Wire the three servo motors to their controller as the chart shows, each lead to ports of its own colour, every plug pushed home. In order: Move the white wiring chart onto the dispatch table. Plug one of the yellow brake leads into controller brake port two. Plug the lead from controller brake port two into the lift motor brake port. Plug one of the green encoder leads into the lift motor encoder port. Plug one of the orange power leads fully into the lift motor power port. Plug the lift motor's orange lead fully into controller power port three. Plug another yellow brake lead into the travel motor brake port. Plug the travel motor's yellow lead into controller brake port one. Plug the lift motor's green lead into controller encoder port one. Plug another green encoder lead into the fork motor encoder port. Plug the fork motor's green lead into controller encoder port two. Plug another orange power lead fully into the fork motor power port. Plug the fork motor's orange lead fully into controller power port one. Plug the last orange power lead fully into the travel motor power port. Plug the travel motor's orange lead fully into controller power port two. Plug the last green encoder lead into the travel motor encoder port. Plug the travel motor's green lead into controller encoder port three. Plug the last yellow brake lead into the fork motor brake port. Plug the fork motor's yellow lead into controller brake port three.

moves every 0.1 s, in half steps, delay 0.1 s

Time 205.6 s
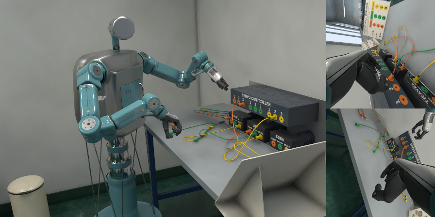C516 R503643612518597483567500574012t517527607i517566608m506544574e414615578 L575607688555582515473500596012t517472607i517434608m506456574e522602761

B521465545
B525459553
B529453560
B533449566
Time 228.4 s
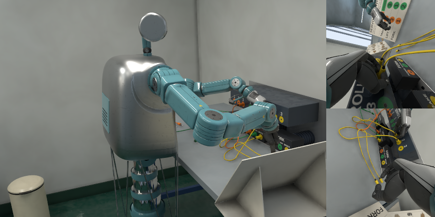C516 R600642556523597490540500592012t517527607i517566608m506544574e528591491 L616629631557582493477524594004t523467607i519441608m507455563e522602686

L496498498t500503500i500498499
L478486496t497505500i499494499m500501504
L458474494t496502500m500502507
L442472491t496501500m500502507
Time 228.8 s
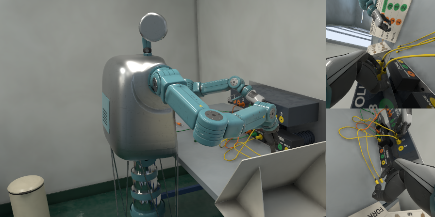C516 R600643556522597490540500592012t517527607i517566608m506544574e528591491 L614627630557582493477524594011t521472606i518436607m507456565e521602688

L434478487m500500506
L424480497500498502500m500499504
L418474515502494504500t499500500
L420466543504492504500m500500502
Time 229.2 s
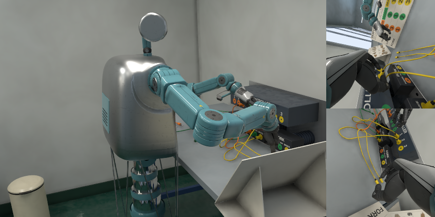C516 R600643556522597490540500592012t517527607i517566608m506544574e528591491 L599622629557582494475524594012t518473606i518434607m507457573e515607696

L431462567504492502500
L443464585504494502500
L451464594504494504500
L459466600504494504500
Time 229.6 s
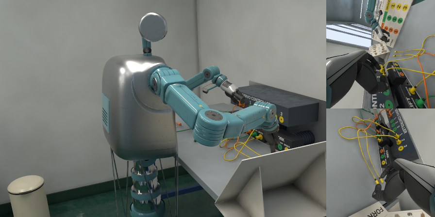C516 R600642556523597490540500592012t517527607i517566608m506544574e528591491 L585614643556583500470521593012t518472606i518434607m507457574e506607709

L465468602504494502500
L469472604502494502500
L471474606502494502500
L475478606504494504500
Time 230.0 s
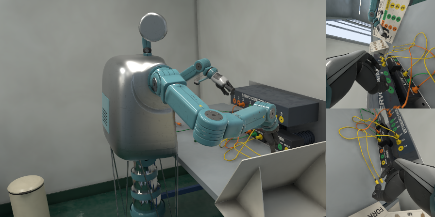C516 R600642556523597490540500592012t517527607i517566608m506544574e528591491 L577608665555584504465518592012t518472606i518434607m507457574e495602724

L479482608504494504500
L483488610504494502500
L483492610504494502500
L487498610504492504500
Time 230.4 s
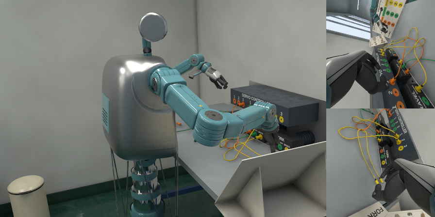C516 R600642556523597490540500592012t517527607i517566608m506544574e528591491 L572605688553584509461515591012t518472606i518434607m507457574e483596734

L491504610504492504500
L495516608504492504500
L499526606504490504500
L505540602504490502500
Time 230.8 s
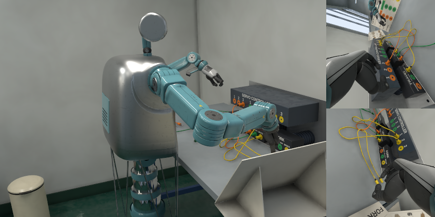C516 R600642556523597490540500592012t517527607i517566608m506544574e528591491 L570606711550585514456512589012t518472606i518434607m507457574e473593738

L511554594506490504500
L515570580506488504500
L519584564506488504500
L520596548506488504500
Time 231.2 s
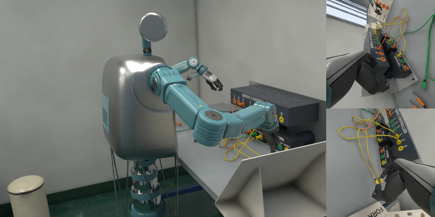C516 R600642556523597490540500592012t517527607i517566608m506544574e528591491 L573619730547586520449508586012t518472606i518434607m507457574e471594738

L522604534506488504500
L520608520506488504500
L516608510506488504500
L512602502504490504500
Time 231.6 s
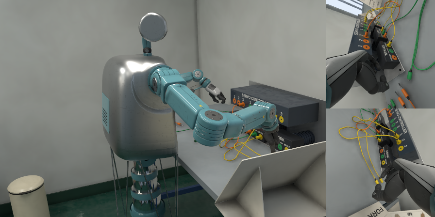C516 R600642556523597490540500592012t517527607i517566608m506544574e528591491 L577641737542587527442503581012t518472606i518434607m507457574e475601734

L508592498504492504500
L504576498
L500558500502498500500
L498532500
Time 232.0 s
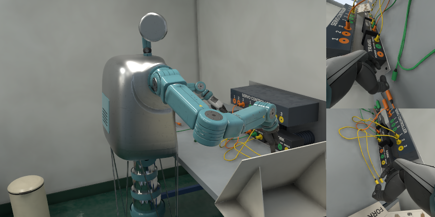C516 R600642556523597490540500592012t517527607i517566608m506544574e528591491 L578659737539587530438500579012t518472606i518434607m507457574e478608729

hold
hold
hold
L502504504500486500500
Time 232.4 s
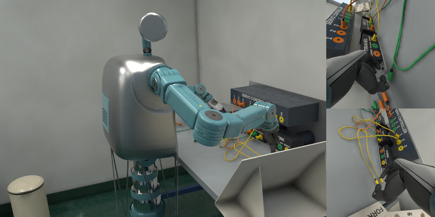C516 R600642556523597490540500592012t517527607i517566608m506544574e528591491 L578662737539587531438500579012t518472606i518434607m507457574e478609728

L502508506500472500500
L500510506500468500500
L500508506500468500500
L502510504500468500500
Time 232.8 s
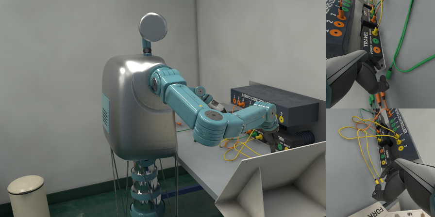C516 R600642556523597490540500592012t517527607i517566608m506544574e528591491 L578663739533587537425500566012t518472606i518434607m507457574e476610728

L502510504500470500500
L500514504500476500500
L500520504500482500500
L500524502
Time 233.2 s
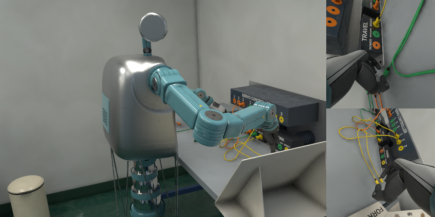C516 R600642556523597490540500592012t517527607i517566608m506544574e528591491 L578666740525587543413500550012t518472606i518434607m507457574e476613726

L500526502
L500518502
hold
Li500500501
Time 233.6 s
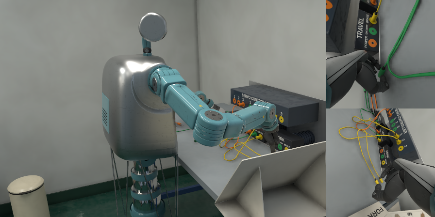C516 R600642556523597490540500592012t517527607i517566608m506544574e528591491 L578670741524587544412501548012t518472606i518434607m507457574e476614724

Lt500497500i500502501
Lt500495500i500504501
Li500504500
Lt500497500i501505500
Lt500498500i501505500
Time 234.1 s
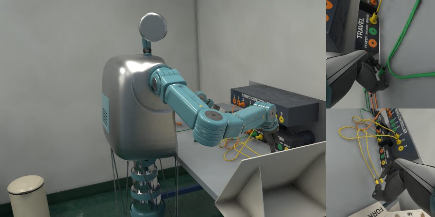C516 R600642556523597490540500592012t517527607i517566608m506544574e528591491 L578670740524587543412501548006t518468606i518438608m507457574e476615724

Lt500498500i501505500
Lt500501500i500503500
Lt500500499i500502499m500500499
Lt501498498i501503498m500500497
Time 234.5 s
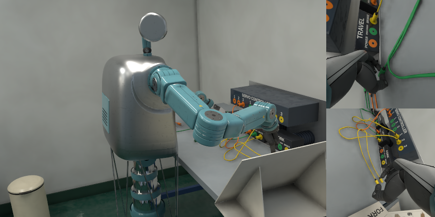C516 R600642556523597490540500592012t517527607i517566608m506544574e528591491 L578670740524587543412501548004t518468607i518440609m507457574e477615724

hold
Lt500497499i501504498m500500497
L498500500m500500497
L498494500m500500497
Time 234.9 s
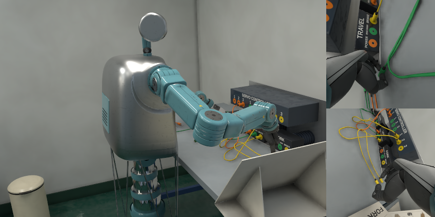C516 R600642556523597490540500592012t517527607i517566608m506544574e528591491 L578670740524587543412501547003t518467606i518440608m507457571e477615724

L498482500m500500497
L500472500t500498499i500503499m500500497
L500478500m500499498
Lm500499500
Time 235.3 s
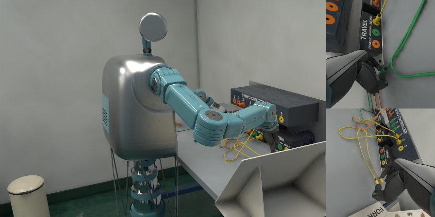C516 R600642556523597490540500592012t517527607i517566608m506544574e528591491 L578666740524587544412500548003t518467606i518441608m507457567e476614725

hold
Lm500500501
L498500502
L484500508
L468500516
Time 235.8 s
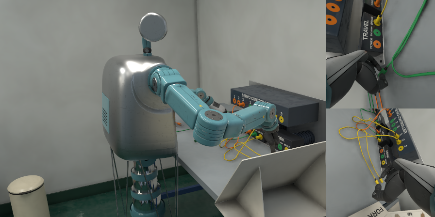C516 R600642556523597490540500592012t517527607i517566608m506544574e528591491 L577665740524587544412500548004t518467606i518441608m507456567e476613725

L462504520
L466510518
L472518514
L478522512t500499499i501502499
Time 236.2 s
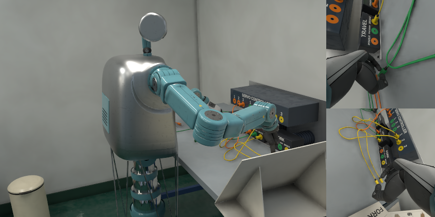C516 R600642556523597490540500592012t517527607i517566608m506544574e528591491 L571666744524587544412500548004t518467606i518441608m507456567e469612728

L488516508t500499500i500501500
Lt500501500i500499500
L500502500t500502500i500498500
Lt500503500i500497500
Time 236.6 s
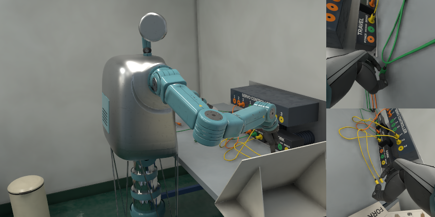C516 R600642556523597490540500592012t517527607i517566608m506544574e528591491 L568669746524587544412500548004t518467606i518441608m507456567e467612728

Lt500503500i499497500
L500500500t500504500i499495500m500500502
Lm500500504
Lm500500505
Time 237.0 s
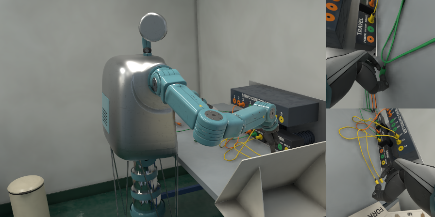C516 R600642556523597490540500592012t517527607i517566608m506544574e528591491 L568669746524587544412500548010t518471606i518437608m507456568e467612728

Lt499500500m500500504
hold
Lm499500502
hold
Lm500500501
L500498500
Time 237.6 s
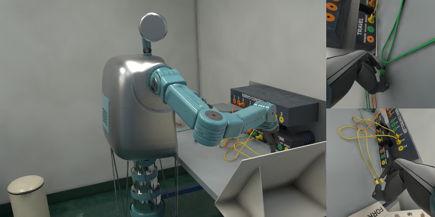C516 R600642556523597490540500592012t517527607i517566608m506544574e528591491 L568669746524587544412500548012t517472606i517434608m506456574e467612728

L500482500
L500466500
L500462500
L500468500
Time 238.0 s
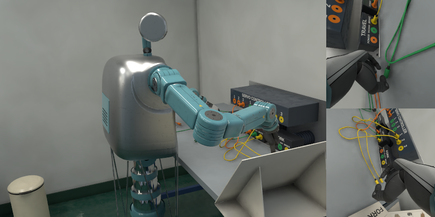C516 R600642556523597490540500592012t517527607i517566608m506544574e528591491 L568664746524587544412500548012t517472606i517434608m506456574e466610730

L500480500
hold
hold
hold
L500488498502488500500
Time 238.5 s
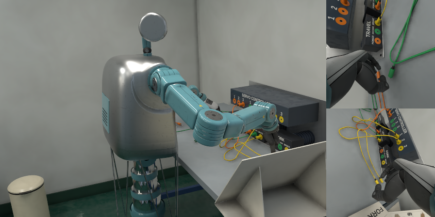C516 R600642556523597490540500592012t517527607i517566608m506544574e528591491 L568661746524587544412500548012t517472606i517434608m506456574e466609731

L498476498502476500500
L496466498500472500500
L496468500500474500500
L498486500500476498500
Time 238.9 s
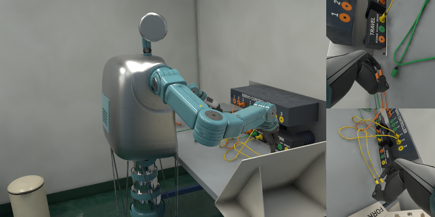C516 R600642556523597490540500592012t517527607i517566608m506544574e528591491 L567657746518587547407500536012t517472606i517434608m506456574e465610730

L500510500500482498500
L500532500502490500500
L500542500
L500530498
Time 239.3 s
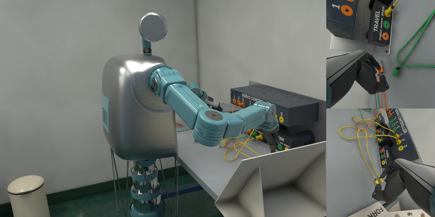C516 R600642556523597490540500592012t517527607i517566608m506544574e528591491 L567658746512586549403500523012t517472606i517434608m506456574e466613727

L500510500500500500500
hold
hold
L498518500498502500500
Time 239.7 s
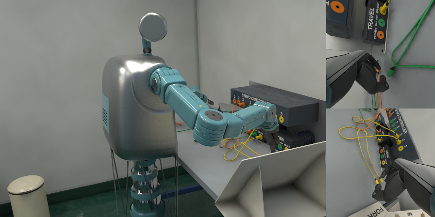C516 R600642556523597490540500592012t517527607i517566608m506544574e528591491 L567662746512586549403500523012t517472606i517434608m506456574e466615726

L498536500
L498544500
L500538500
L500522498
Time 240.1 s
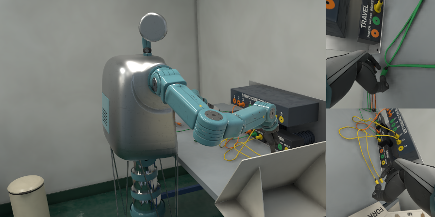C516 R600642556523597490540500592012t517527607i517566608m506544574e528591491 L566668746512587548403500523012t517472606i517434608m506456574e467616725

L500508498
hold
Lt500497500i500503500
Lt501495500i501505500
Li501505500
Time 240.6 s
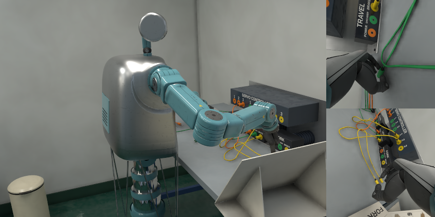C516 R600642556523597490540500592012t517527607i517566608m506544574e528591491 L566670746512587548403500524011t517472606i517435608m506456574e467617724

Lt500497500i500505500
Li500505500
Lt500503500i500501499
Lt500500499i500502498m500500498
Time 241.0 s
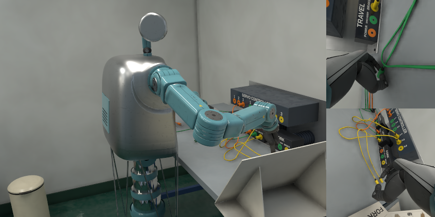C516 R600642556523597490540500592012t517527607i517566608m506544574e528591491 L566670746512587548403500524005t517468607i518440609m506456574e467617724

Lt501498498i501502498m500500497
Lt500496499i500503499m500500497
Lt500497499m500500497
Li501504499m500500497
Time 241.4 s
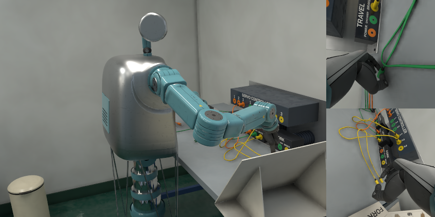C516 R600642556523597490540500592012t517527607i517566608m506544574e528591491 L566670746512587548403500524004t518468606i518441607m507456572e467617724

L500494500t500497499m500500497
L500488500m500500497
L500478500m500500497
L500472500
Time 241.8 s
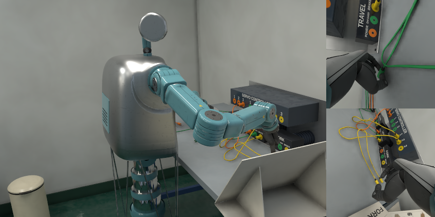C516 R600642556523597490540500592012t517527607i517566608m506544574e528591491 L566669746512587549403500524004t518467606i519441608m507456568e467617724

L500480500m500499498
hold
hold
L502476508t500497498i500505497
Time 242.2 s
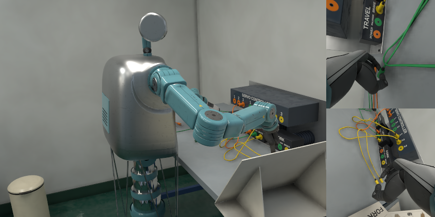C516 R600642556523597490540500592012t517527607i517566608m506544574e528591491 L566665746512587548403500524004t518467606i519441608m507455565e466616726

L504452514t501493497i501508496
L504436516500502500500t501491496i502510495m500500499
L502434514498506500500
L502434510500516500500t501490495i502511494m500500498
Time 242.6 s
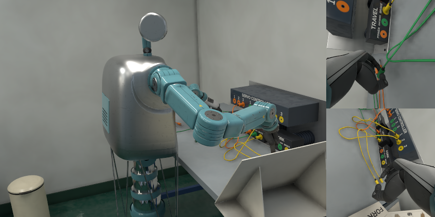C516 R600642556523597490540500592012t517527607i517566608m506544574e528591491 L567657748512587548403500524004t518467606i519441608m507455565e467612728

L500436506500528500500
L498438502500534500500
L496438500498532500500
L498446498498530500500t500492496i501509495
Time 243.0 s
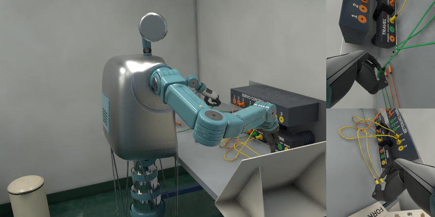C516 R600642556523597490540500592012t517527607i517566608m506544574e528591491 L567643749520587546409500540004t518467606i519442608m507455563e465604734

L498454500500524500500t500491495i501510495
L500472500500514500500t500492496i501509496
Lt500493497i501508496
hold
